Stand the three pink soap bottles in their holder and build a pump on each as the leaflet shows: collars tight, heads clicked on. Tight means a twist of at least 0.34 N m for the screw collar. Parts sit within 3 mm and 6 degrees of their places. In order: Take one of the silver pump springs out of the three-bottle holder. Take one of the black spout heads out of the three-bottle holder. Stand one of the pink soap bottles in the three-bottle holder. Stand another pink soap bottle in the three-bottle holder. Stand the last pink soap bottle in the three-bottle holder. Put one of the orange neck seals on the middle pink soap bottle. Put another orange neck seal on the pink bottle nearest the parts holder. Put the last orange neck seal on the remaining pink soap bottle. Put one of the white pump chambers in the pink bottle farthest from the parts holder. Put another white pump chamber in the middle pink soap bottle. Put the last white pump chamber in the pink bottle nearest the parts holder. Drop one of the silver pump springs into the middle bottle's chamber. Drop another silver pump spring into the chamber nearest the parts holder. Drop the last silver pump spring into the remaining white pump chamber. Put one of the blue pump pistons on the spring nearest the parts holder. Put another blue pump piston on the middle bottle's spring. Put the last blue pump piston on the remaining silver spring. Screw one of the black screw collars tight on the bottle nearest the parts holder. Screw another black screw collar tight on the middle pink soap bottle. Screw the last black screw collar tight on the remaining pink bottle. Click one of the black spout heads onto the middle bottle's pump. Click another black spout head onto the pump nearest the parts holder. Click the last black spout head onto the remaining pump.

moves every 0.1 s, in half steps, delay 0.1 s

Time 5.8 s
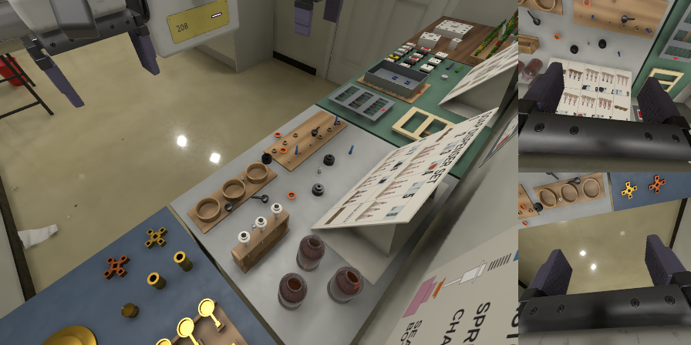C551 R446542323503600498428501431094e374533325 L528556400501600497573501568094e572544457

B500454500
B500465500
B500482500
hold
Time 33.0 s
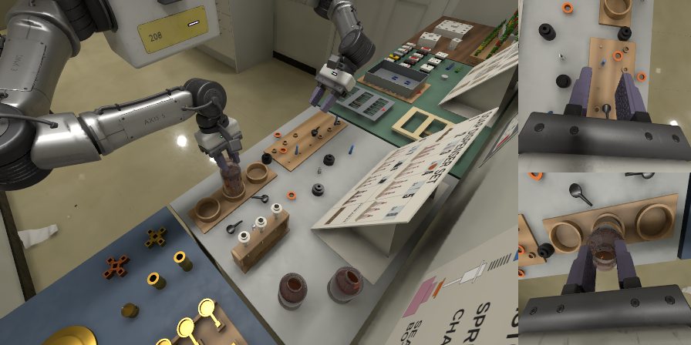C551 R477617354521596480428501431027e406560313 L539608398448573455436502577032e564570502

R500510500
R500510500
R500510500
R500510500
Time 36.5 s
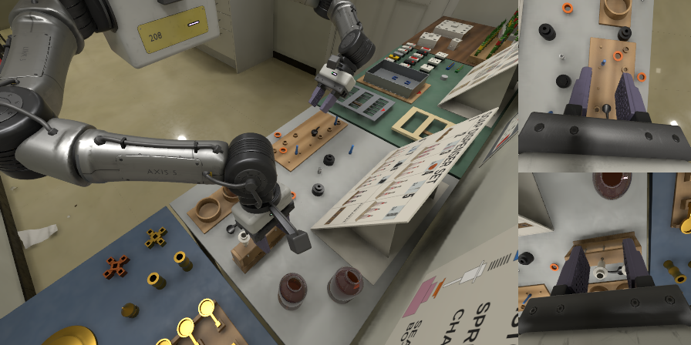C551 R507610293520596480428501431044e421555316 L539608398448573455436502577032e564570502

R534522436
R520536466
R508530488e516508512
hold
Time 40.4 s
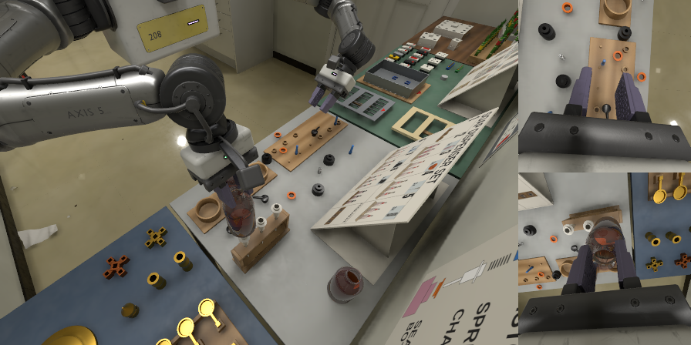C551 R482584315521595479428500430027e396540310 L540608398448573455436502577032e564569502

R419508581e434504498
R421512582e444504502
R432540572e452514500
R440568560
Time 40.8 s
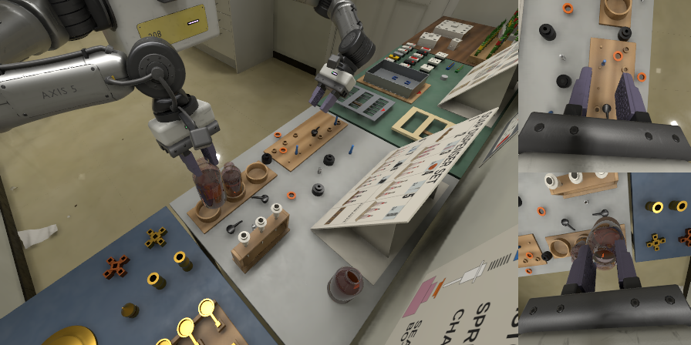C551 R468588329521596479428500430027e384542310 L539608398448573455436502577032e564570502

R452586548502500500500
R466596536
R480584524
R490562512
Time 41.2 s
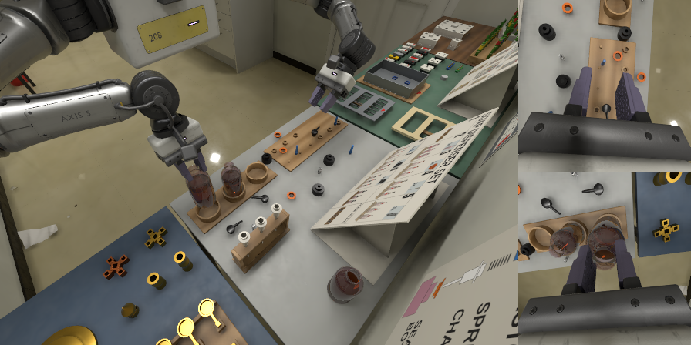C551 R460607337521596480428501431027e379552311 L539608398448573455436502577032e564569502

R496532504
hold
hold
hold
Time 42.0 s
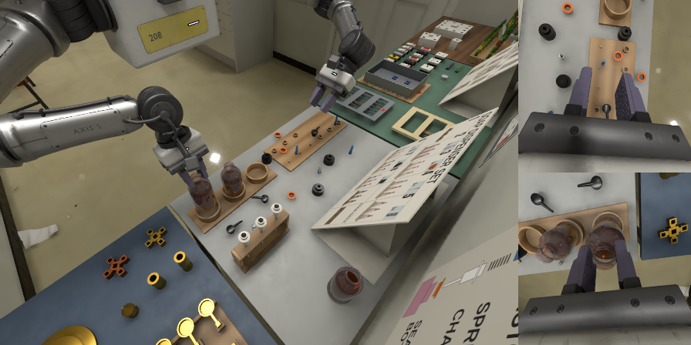C551 R460612338521596480428501430027e379554311 L539608398448573455436502577032e564569502

R500510500
R500510500
R500510500
R500510500
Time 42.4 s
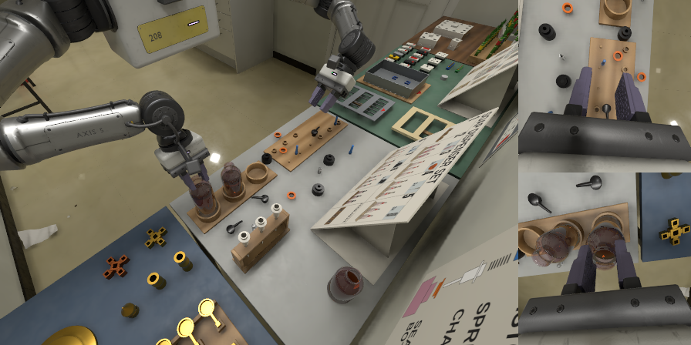C551 R460614338521596480428501430027e380556311 L539608398448573455436502577032e564569502

R500510500
R500510500
R500508500e504498500
R500508500
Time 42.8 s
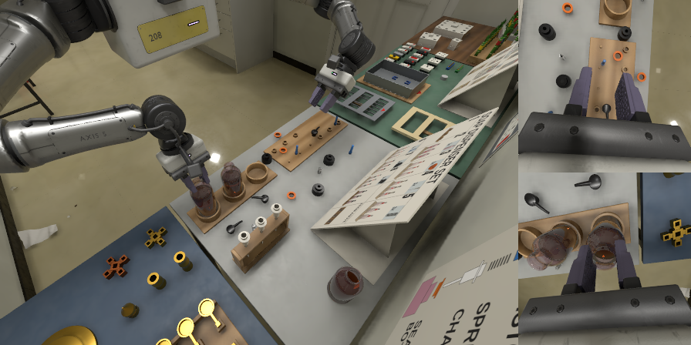C551 R460617338521596480428501431027e380556312 L539608398448573455436502577032e564569502

R500508500
R500510500
R500510500
R500510500
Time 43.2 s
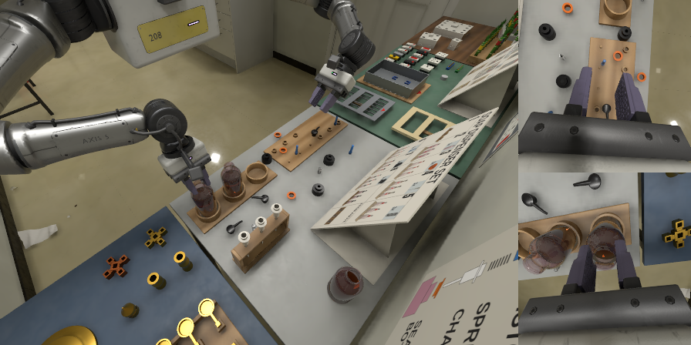C551 R460619338521596480428501431027e380557312 L539608398448573455436502577032e564569502

R500510500
R500510500
R500510500
R500508500
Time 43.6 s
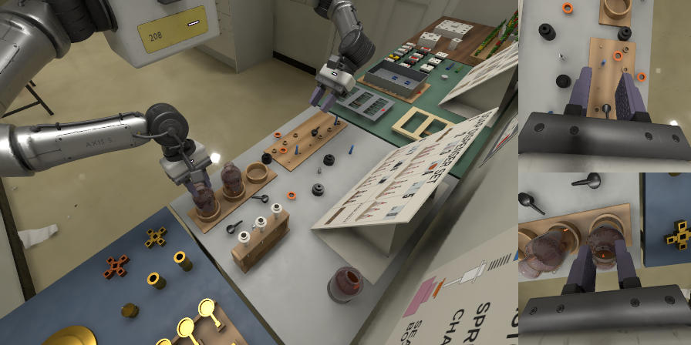C551 R460621338521596480428501430027e380558312 L539608398448573455436502577032e564569502

R500498500
hold
hold
hold
hold
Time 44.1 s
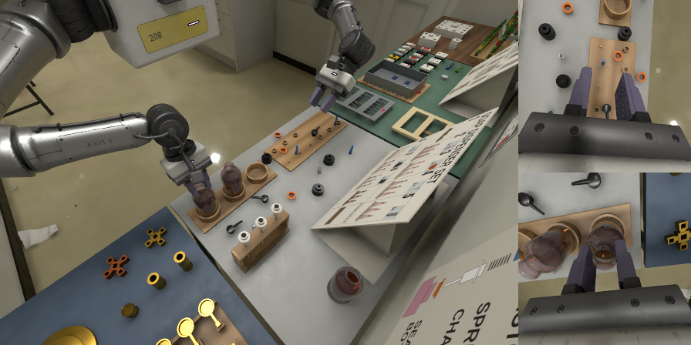C551 R460621338521596480428501430027e380558312 L539608398448573455436502577032e564569502

hold
R500500500500500500515
hold
hold
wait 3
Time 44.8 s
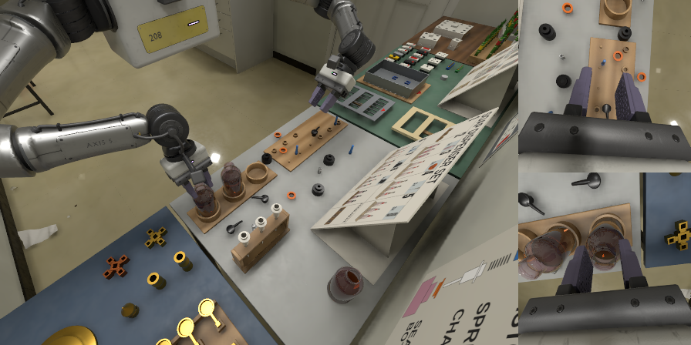C551 R460621338521596480428501430042e380558312 L540608398448573455436502577032e564569502

hold
hold
R500476500
R504452498
R522440484498498496500
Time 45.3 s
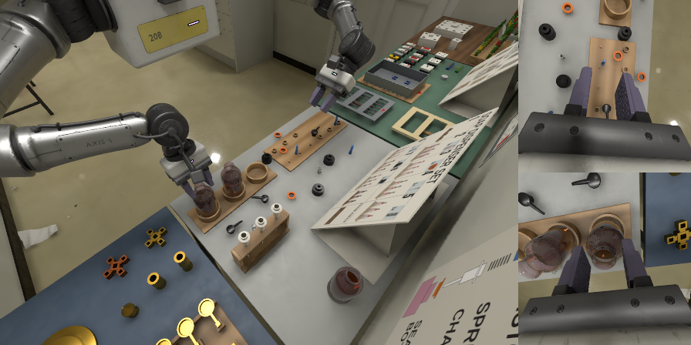C551 R460618338521596480428501431042e380556312 L540608398448573455436502577032e564569502

R544444470494496494505
R570464456492494490500
R588486445490492488500e550494496
R594498441488492486500e556498498
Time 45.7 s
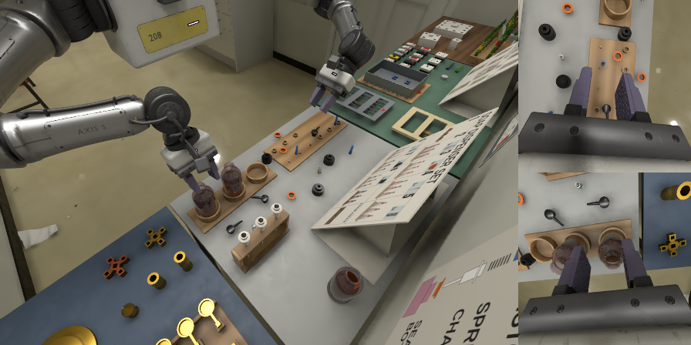C551 R471608330527593477431502428047e387553311 L539608398448573455436502577032e564570502

R594498439488492486497e556502500
R594500439488492486500e556504502
R598498439488492486500
R598498441488492486507
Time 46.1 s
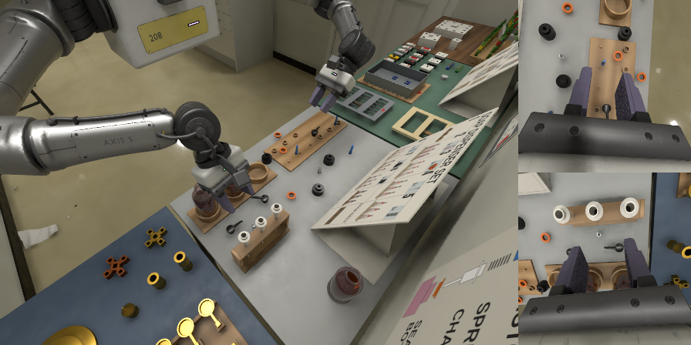C551 R494608316538588470436502423047e400554311 L539608398448573455436502577032e564570502

R598498441488490486500
R596498439488490484500e562506512
R594500439488492484500
R596500439488492486500
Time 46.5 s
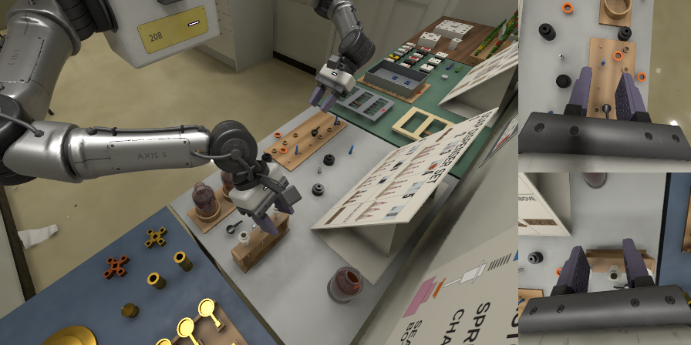C551 R514608302549580466441502419044e414556314 L539608398448573455436502577032e564570502

R596504441488492486500
R592518443488492484500
R586530447488492486500e582524541
R566538458490492488500
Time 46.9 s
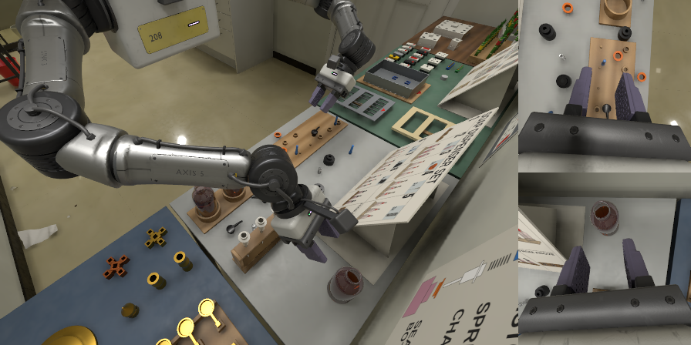C551 R534611290559572464446501416044e431560321 L539608398448573455436502577032e564570502

R546534474492494490500
R520524488
R506510496
hold
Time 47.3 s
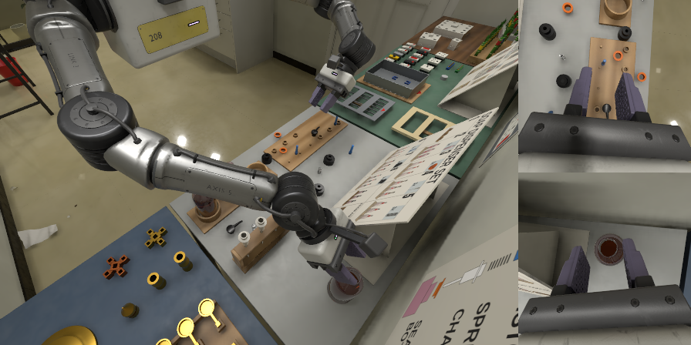C551 R540616287563569463449501414044e438564326 L539608398448573455436502577032e564570502

hold
R510514492
R520528484498500500500
R524528486
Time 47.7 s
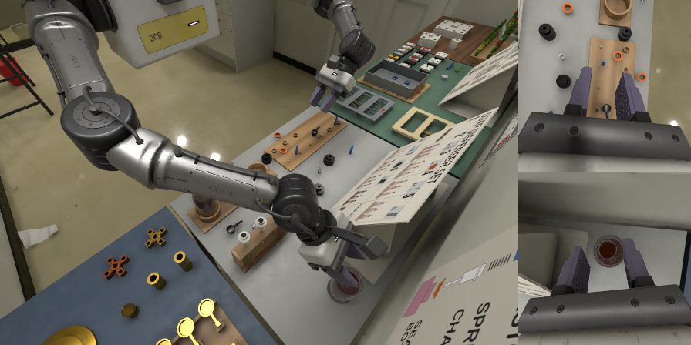C551 R542619285563568463449500414044e441566329 L539608398448573455436502577032e564570502

R518520490
R508510494500502500500
hold
hold
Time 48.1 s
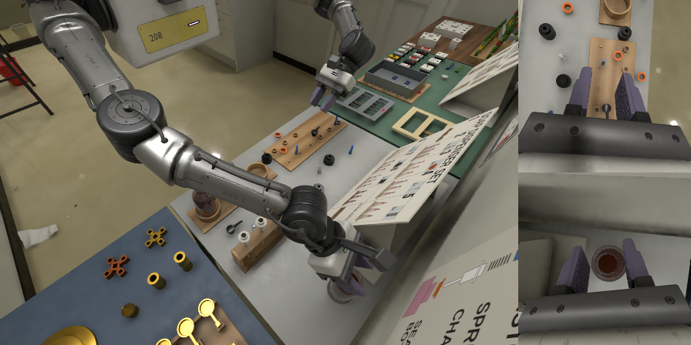C551 R544622283563568462448500414044e446568333 L540608398448573455436502577032e564570502

R500500500500500500460
R500500500500500500460
R500500500500500500460
hold
hold
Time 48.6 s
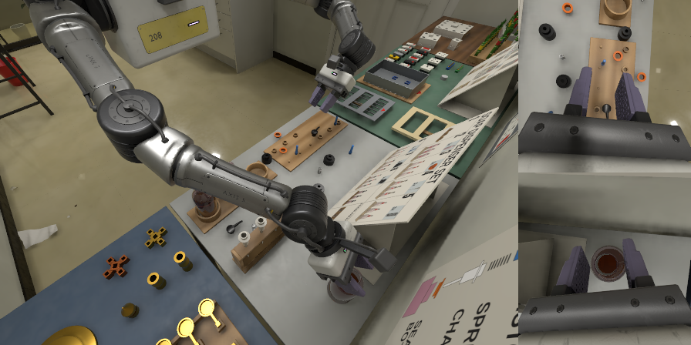C551 R544622283563568462448500415032e446568333 L539608398448573455436502577032e564570502

R500500500500500500464
hold
hold
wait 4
R500474500
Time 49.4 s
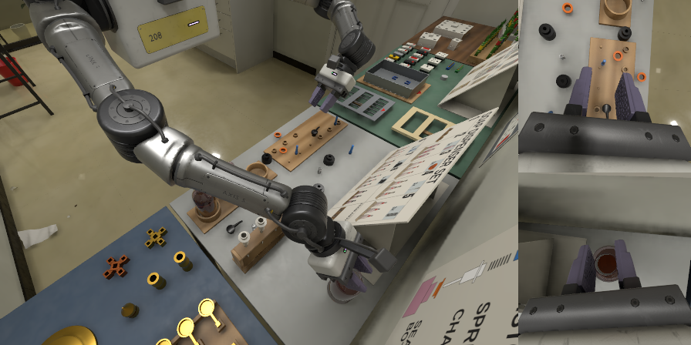C551 R544622283563568462448500415027e446568333 L539608398448573455436502577032e564570502

R498448502
R490426516
R478420538e442452450
R466420558e432450450
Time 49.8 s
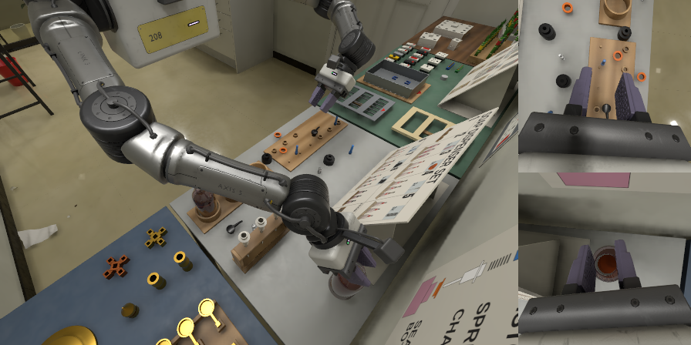C551 R543610286562568462448500415027e438560325 L540608398448573455436502577032e564569502

R460426570e436450456
R458430578
R455430580
R456430578
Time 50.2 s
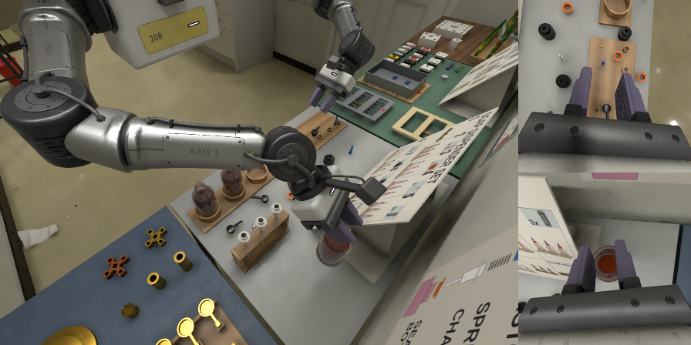C551 R533593303562568462448500415027e425551317 L539608398448573455436502577032e564570502

R458432578
R457434580
R455442584e478468492
R453464588e482476494
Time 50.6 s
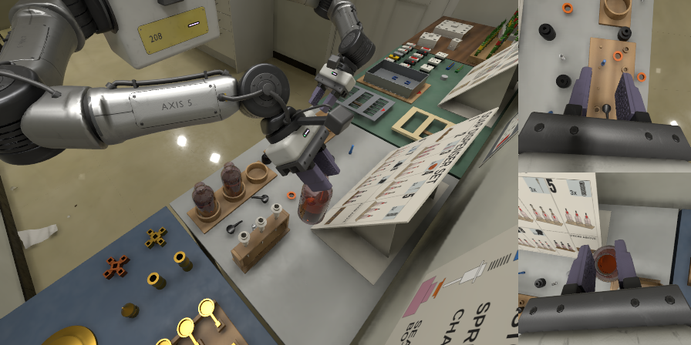C551 R523579320562568462448500415027e418544314 L539608398448573455436502577032e564570502

R451492592e486490496
R449526590e490512498 Le500502502
R451544588e498524500
R455558586
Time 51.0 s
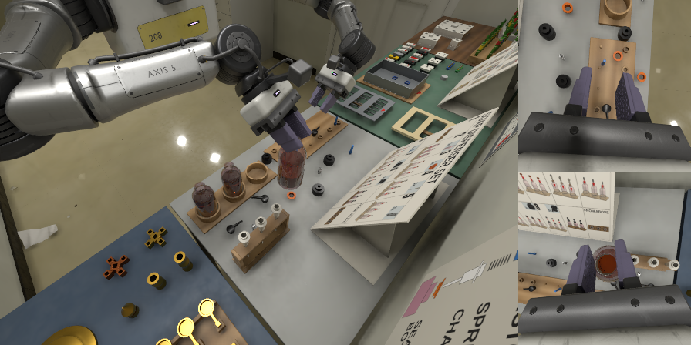C551 R514581337563568462448500415027e416545314 L539608398448573455436502577032e564570502

R455564584
R455564584
R453564582e520544512
R453564582
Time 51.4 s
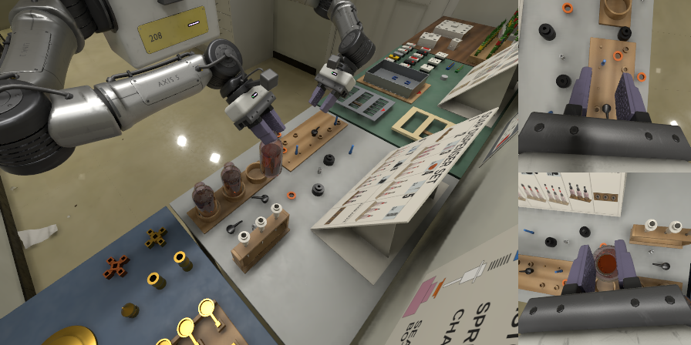C551 R504594354563568462448500415027e419555315 L539608398448573455436502577032e564570502

R458562576
R470558554
R484548528
R494530510e502516504
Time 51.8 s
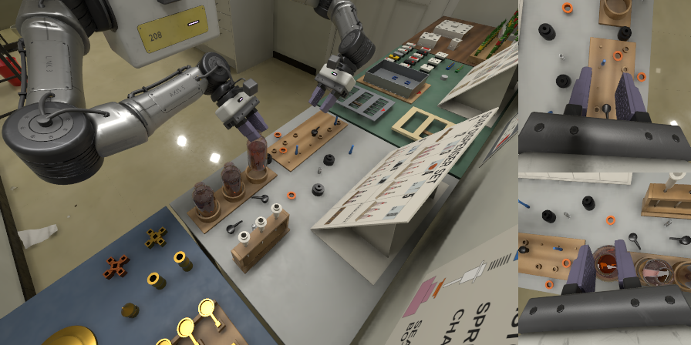C551 R496608368563568462448500415027e423566319 L539608398448573455436502577032e564569502

hold
R500498500500498500500
hold
hold
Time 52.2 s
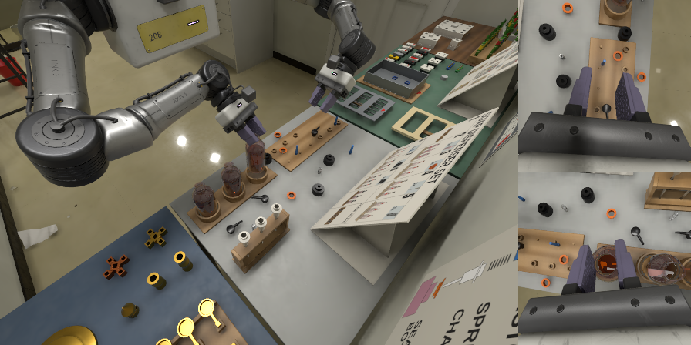C551 R496610369563568463449500414027e423566319 L540608398448573455436502577032e564569502

hold
R502504498
R502508498
R500512500
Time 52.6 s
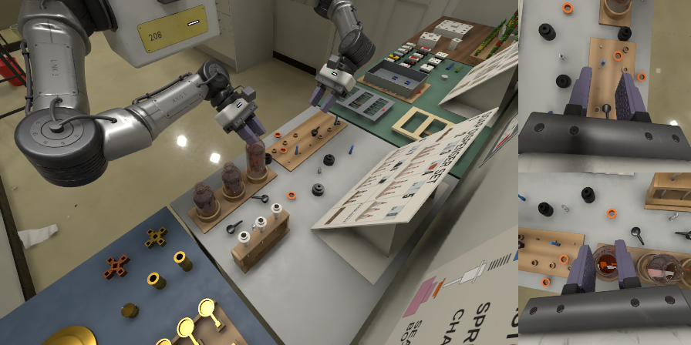C551 R496610369563568463449500414027e422567319 L539608398448573455436502577032e564569502

R500510500
R500510500
R500510500
R498512500
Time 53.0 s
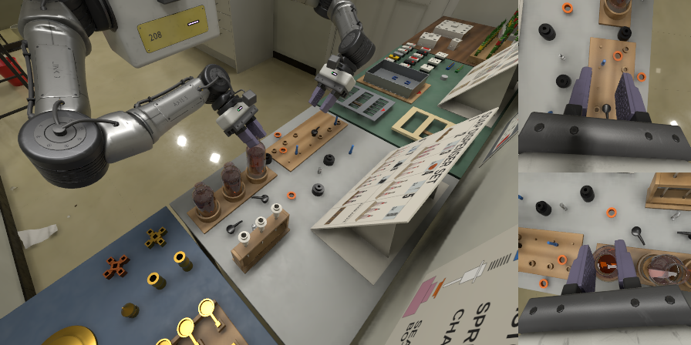C551 R496613369563568463449500414027e422568319 L539608398448573455436502577032e564569502

R500512500
R500510498
R500510498
R500510500
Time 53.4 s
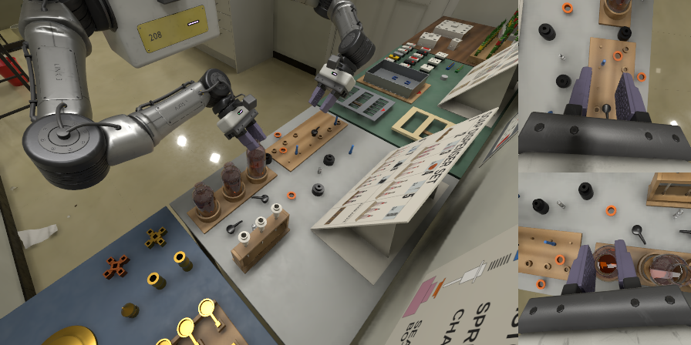C551 R496615368563568463449500414027e422570320 L539608398448573455436502577032e564569502

R500510502
R500510502
R500510500
R500510500
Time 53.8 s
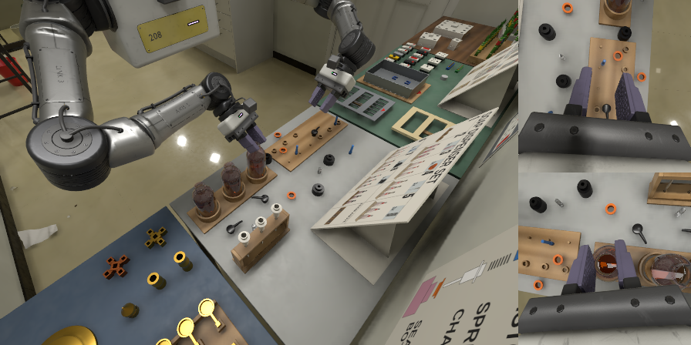C551 R496618369563568463449500414027e421572320 L539608398448573455436502577032e564569502

R498510500e502500500
R500510500
R500508500
R500498500
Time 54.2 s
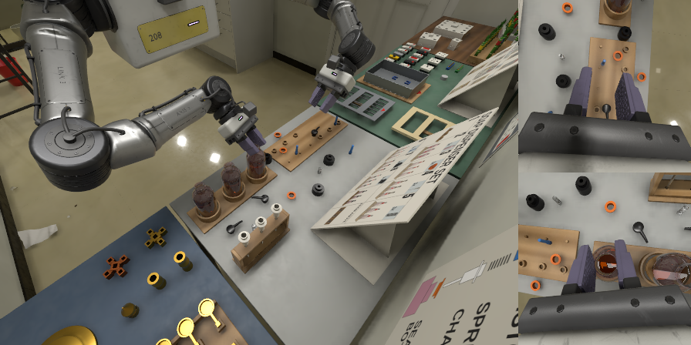C551 R496620369563568463449500414027e422572320 L539608398448573455436502577032e564570502

hold
hold
hold
hold
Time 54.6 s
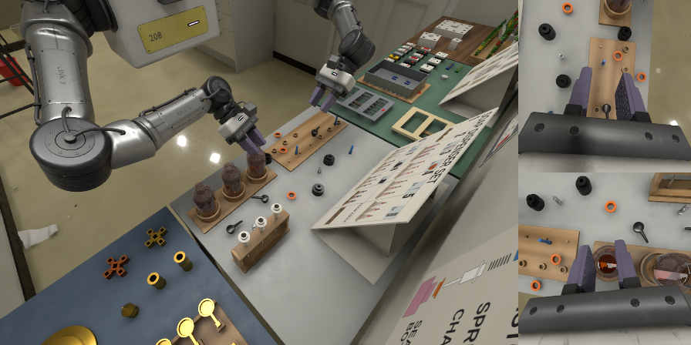C551 R496620369563568463449500414027e422572320 L539608398448573455436502577032e564570502

R500500500
R500500500500500500515
hold
R500500500
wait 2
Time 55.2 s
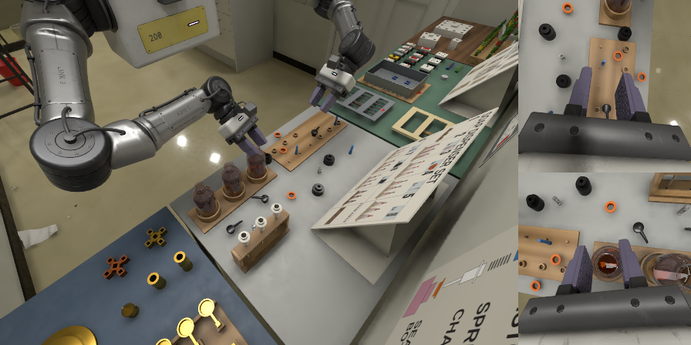C551 R496619369563568463449500414042e422572320 L540608398448573455436502577032e564570502

hold
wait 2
R486484508
R474468514500502502504
R482460508506506506500
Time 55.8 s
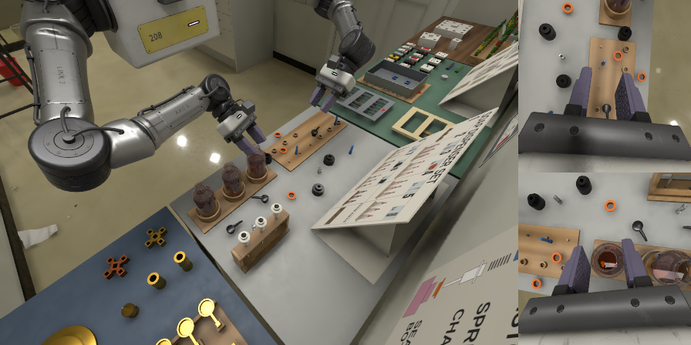C551 R493616370562569462448500414042e421571320 L539608398448573455436502577032e564570502

R504464494512510510500
R536480472516514514500e514472496
R562496454520516518504e524472502
R572502446522518522497
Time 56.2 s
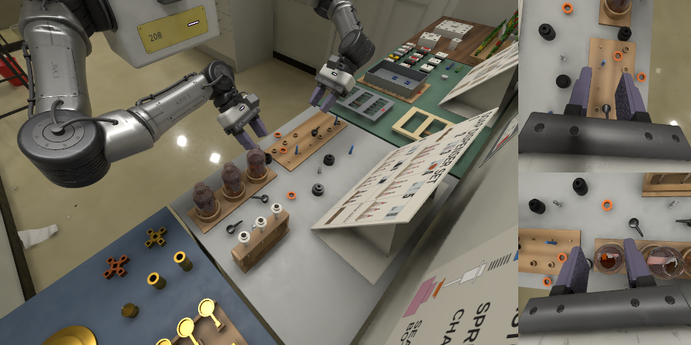C551 R499612365551578465440504420046e424566319 L539608398448573455436502577032e564569502

R570504446522518522500
R564514454522518520500
R556526460522520520500
R544542468522520520500
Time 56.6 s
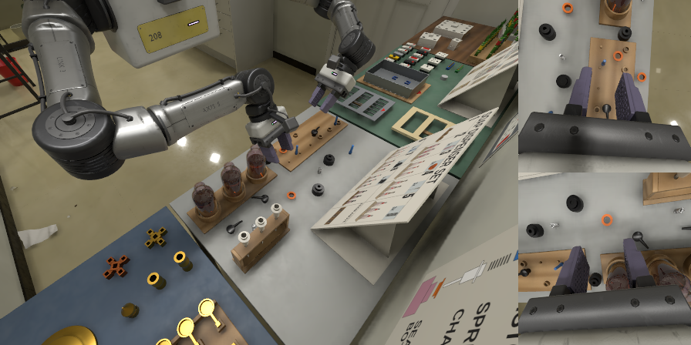C551 R515615354531592475427506432043e432565323 L539608398448573455436502577032e564569502

R534556476522518520500
R522570484522518520500e530528526
R514584490522518520500e528536530
R510590492520518520500e528542534
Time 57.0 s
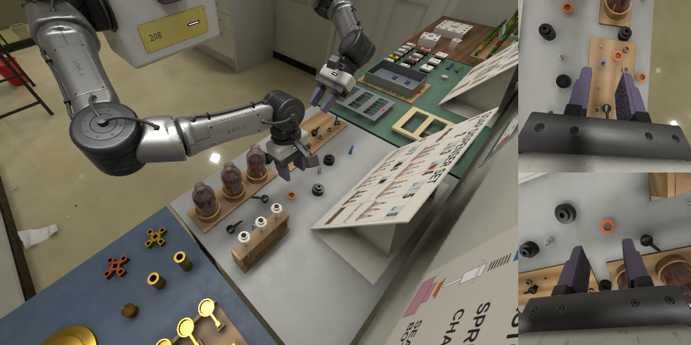C551 R519628351516598486419505442043e438572329 L539608398448573455436502577032e564569502

R508588496520518520500
R504572498516516516500
R500550500512510510500 L500500500
R498526500506504504500
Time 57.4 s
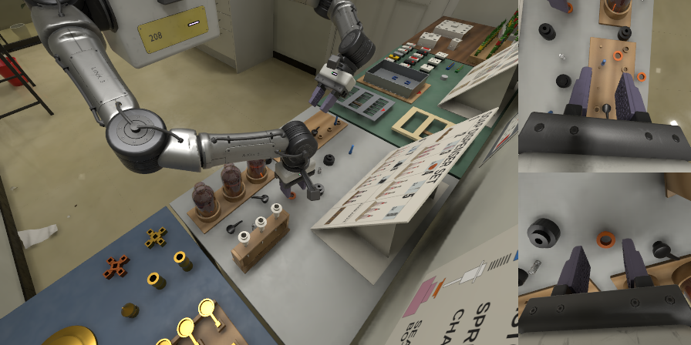C551 R521643351503600497413501451043e443580336 L540608398448573455436502577032e564570502

R498510500502502502500
hold
hold
R500508500498500498500
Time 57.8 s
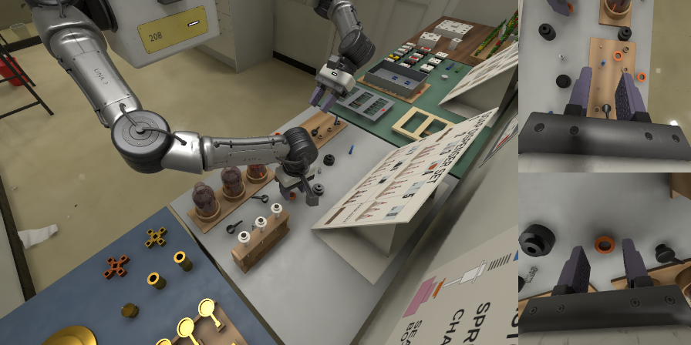C551 R521645351502600498412501452043e443581336 L540608398448573455436502577032e564570502

R498518498
R498520500
R500514500
R502510500
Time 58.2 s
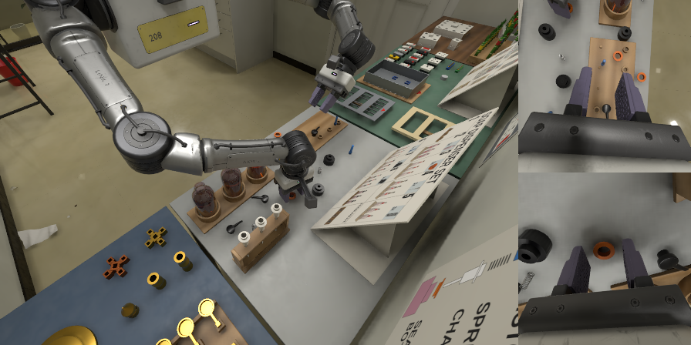C551 R520648351503600497412501452043e443582337 L539608398448573455436502577032e564570502

R500510500
R500512502
R500510502
R500506500
